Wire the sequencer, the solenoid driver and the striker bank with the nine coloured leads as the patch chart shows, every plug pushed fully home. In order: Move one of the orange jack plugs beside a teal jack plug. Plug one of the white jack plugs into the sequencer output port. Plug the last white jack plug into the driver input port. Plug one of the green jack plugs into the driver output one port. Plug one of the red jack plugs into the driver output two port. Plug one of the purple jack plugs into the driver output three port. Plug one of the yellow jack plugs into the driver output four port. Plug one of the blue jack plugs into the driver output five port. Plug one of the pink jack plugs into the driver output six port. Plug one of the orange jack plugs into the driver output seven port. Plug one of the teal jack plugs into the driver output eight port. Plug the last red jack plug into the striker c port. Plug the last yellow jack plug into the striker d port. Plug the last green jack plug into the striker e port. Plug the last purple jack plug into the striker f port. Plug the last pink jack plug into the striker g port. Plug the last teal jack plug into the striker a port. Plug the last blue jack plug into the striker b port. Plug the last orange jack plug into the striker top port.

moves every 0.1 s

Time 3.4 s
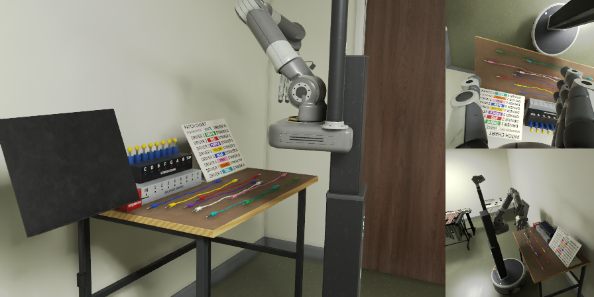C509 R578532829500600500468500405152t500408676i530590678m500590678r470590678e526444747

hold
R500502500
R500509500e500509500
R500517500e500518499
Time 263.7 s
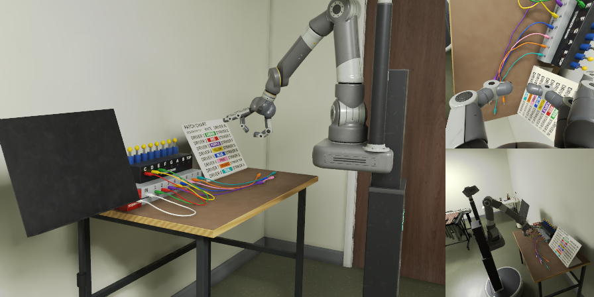C509 R533572811462591518413458528024t500475657i530622659m500522660r470625657e614445745

R520518521495515489500
R519524523494515488500
R517530526493516488500e485511544
R515537529491519488500
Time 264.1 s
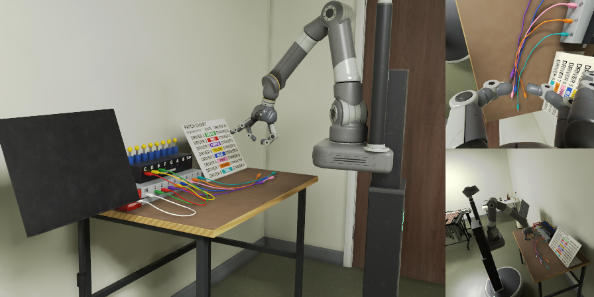C509 R542584821482597515418477552024t500475657i530622659m500522660r470624657e611448761

R512544530490520489500
R509549531492519492500
R507551528495517495500
R503550522497513497500
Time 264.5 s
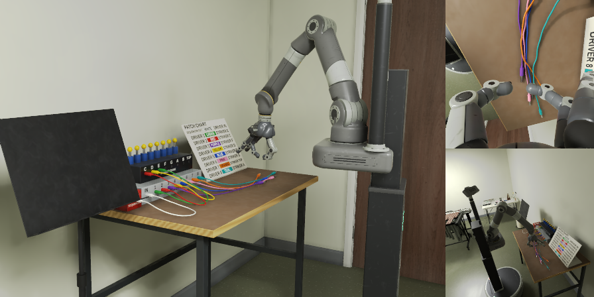C509 R546605833495600506434492575024t500475657i530622659m500522660r470624657e600460784

R500548518499509499500
R500539512
R500527506501501500500
R499513502
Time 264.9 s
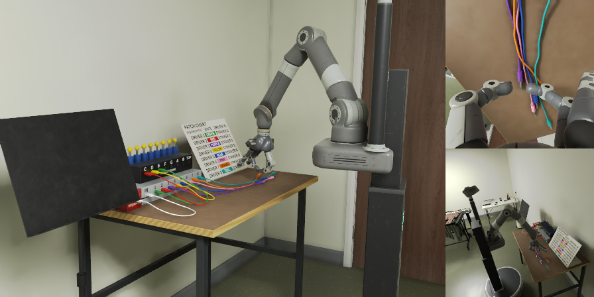C509 R546620837496600505439493579024t500475657i530622659m500522660r470624657e593470796

hold
R500501500
hold
R501501501500499500500
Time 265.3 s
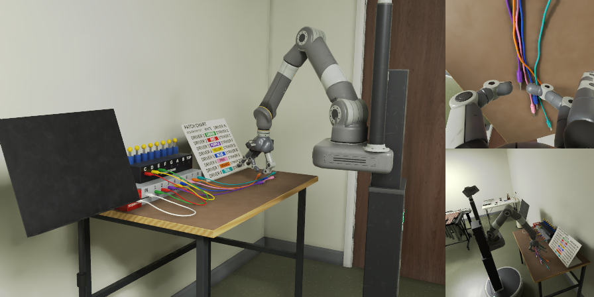C509 R546620837495600506439493579024t500475657i530622659m500522660r470624657e592470796

R504507503500496500500
R507514504500493500500
R506520503500493500500
R503522502500495500500
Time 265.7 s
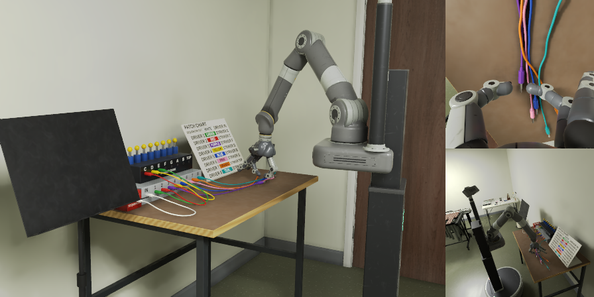C509 R548627839495600505432493573024t500475657i530622659m500522660r470624657e592474800

R501519501
R501513500
R504506496
R507502492
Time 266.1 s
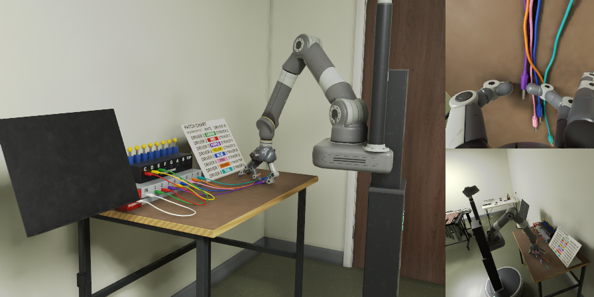C509 R550632838495600505431493572024t500475657i530622659m500522660r470624657e590477803

R508501491
R509501491
R509501491
R509500491
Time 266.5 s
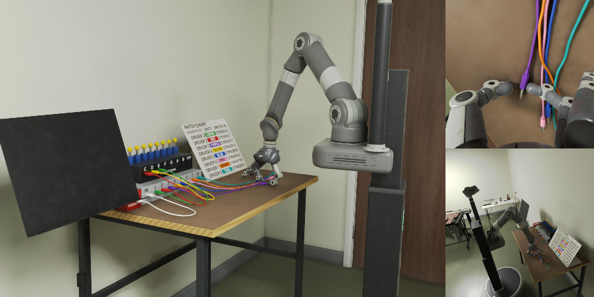C509 R553633834495600505431493572024t500475657i530622659m500522660r470624657e591476801

R508500491
R508500492
R509500491
R507498492
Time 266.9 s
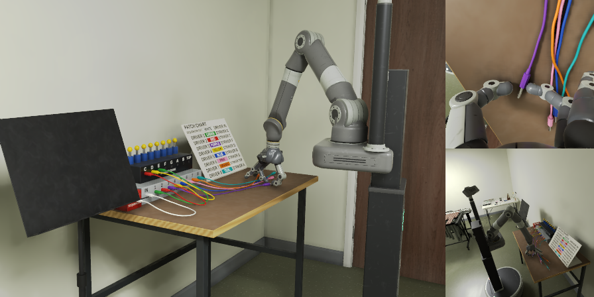C509 R557632830495600505431493572024t500475657i530622659m500523660r470624657e591474799

R501489495500504500500
R495480498500507500500
R493479497500507500500
R493484497500506500500
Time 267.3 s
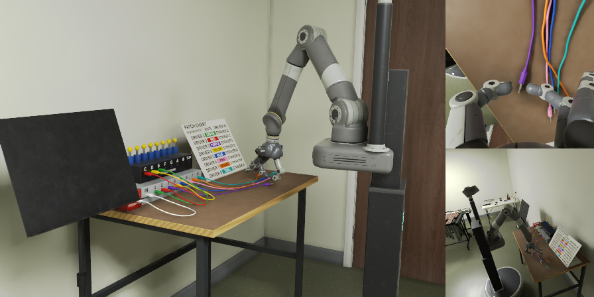C509 R555625828495600506438492578024t500475657i530622659m500522660r470624657e593469794

R495492498499504500500
R498498499
hold
hold
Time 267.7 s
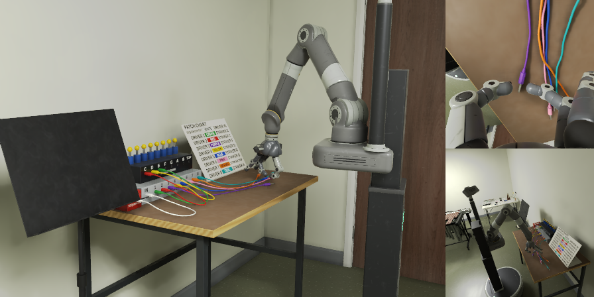C509 R554624828495600505440493580024t500475657i530622659m500522660r470624657e593468793

R498506501500505500500
R495512503500510500500
R495516503500510499500
R496517502500508500500
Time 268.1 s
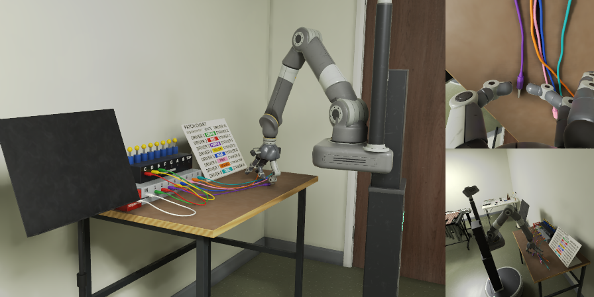C509 R553629829497600506451494587024t500475657i530622659m500523660r470624657e588471794

R498515500501505500500
R499511500501502500500t500504501i500502498m500496500
R499508500t500505501m500495500
R500506501t500505500m500495500
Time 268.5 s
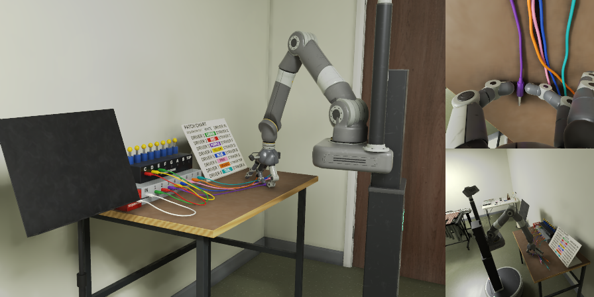C509 R552634829497600506453493588018t500478658i530621660m500519660r470624657e584475796

R501504500t500504500i500503497m500495500
Rt500503500m500495500
R500501500m500495500
Rt500503501m500495500
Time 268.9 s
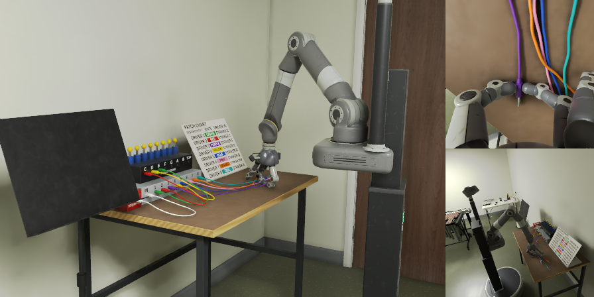C509 R552634829497600506453493588010t500481658i530621660m500514661r470624657e584475797

Rt500501499m500495497
R500500500t500508495i500500499m500486491r500495504
R498492499t500514491i500497503m500477483r500493506
R495480496t500516490i500494505m500475482r500493506
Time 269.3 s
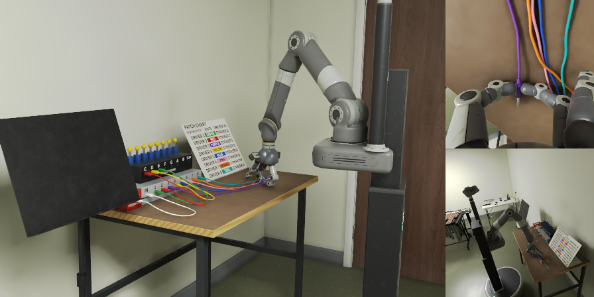C509 R552632829497600506453493588005t500483656i530617663m500512658r470619661e584474796

R490463489501498500500t500516491i500494505m500475484r500492506
R484452482502495501500t500516491i500493505m500475484r500492506
R481448478504490502500i500494504r500492506
R481449476505485503500i500496503r500492505
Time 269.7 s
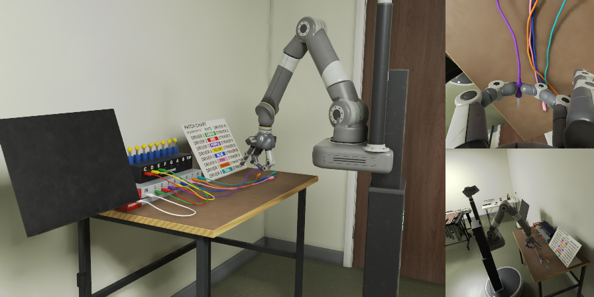C509 R545611821493599511444487582005t500484657i530610669m500512659r470611668e590461781

R480450474505481504500i500495503r500492505
R479451473506478504500
R477453472506477505500i500498501r500493504
R475456471505477506500i500497502
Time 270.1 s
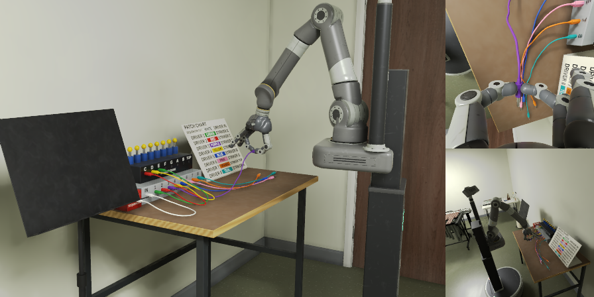C509 R535589809481597516422475557005t500484657i530606671m500512659r470602673e602450763

R472459471504477506500
R469462471503477507500r500497501
R466467472502477507500i500499500
R464472474502476508500i500501499r500497501
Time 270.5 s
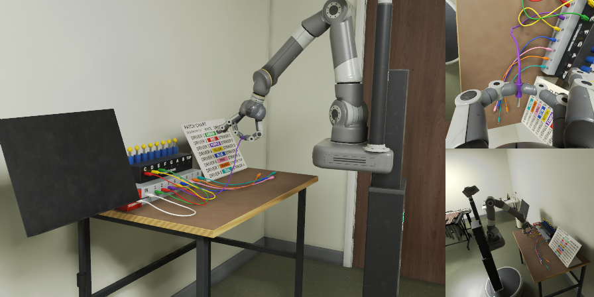C509 R521574796467593513410464526005t500484657i530603673m500512659r470598675e609446750

R462479476501476508500i500500499r500496501
R461486477500476508500i500497501
R459493480499476509500e494505528
R458500483499476509500i500494503e491509543
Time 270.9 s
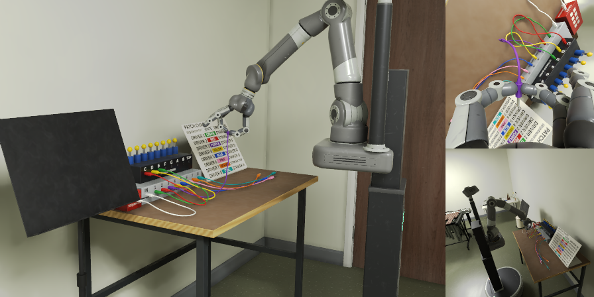C509 R504568786454589499412454492005t500484657i530601674m500512659r470594676e608447753

R458507487498476509500e487515555
R458513489497476509500i500495502e482523563
R457520493496476508500e474531563
R456527496496476506500e464537556
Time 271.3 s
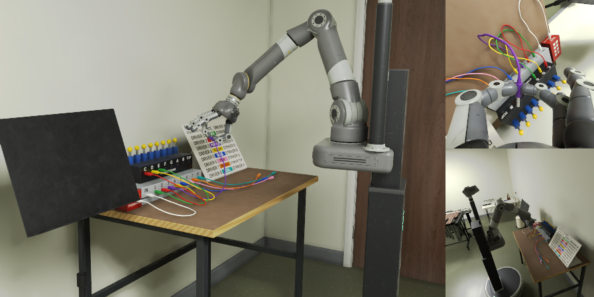C509 R485575781449583477425444464005t500484657i530595676m500512659r470594676e600456777

R456533498497476504500e453542545
R457537501498475502500e446545533
R459541504499475501500e442549523
R461543506500476500500e441552514
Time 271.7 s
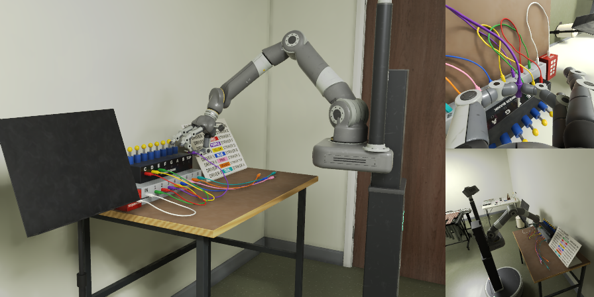C509 R467592781461581457445442440005t500484657i530595676m500512659r470594676e576476792

R464542508500479500500e448555511
R467540510500484500500e457556509
R475531510501491501500
R483519508501497501500
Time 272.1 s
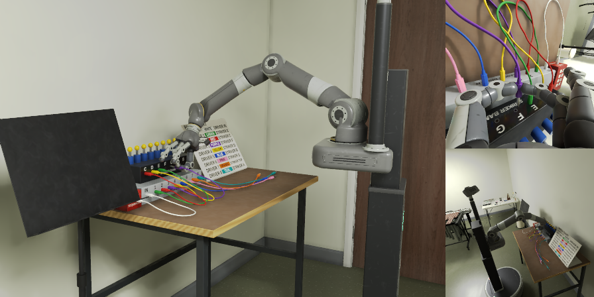C509 R454607785471581449459442430005t500484657i530595676m500512659r470594676e557499796

R492507504
hold
R500500501
hold
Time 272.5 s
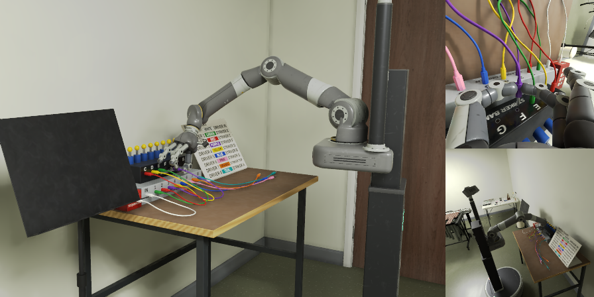C509 R453608786471581450459442430005t500484657i530595676m500512659r470594676e555502796

hold
R497500501
R495501503
R493501505
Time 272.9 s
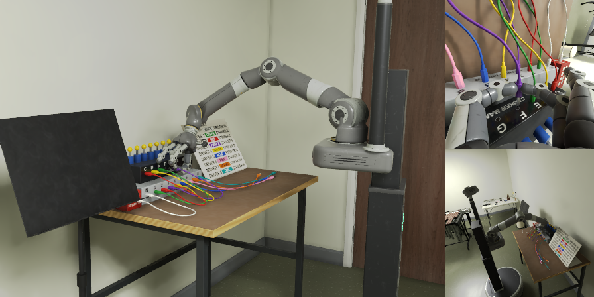C509 R452609787471581450459442430005t500484657i530595676m500512659r470594676e554503796

R492500506
R491500506
R490500506
R489500507
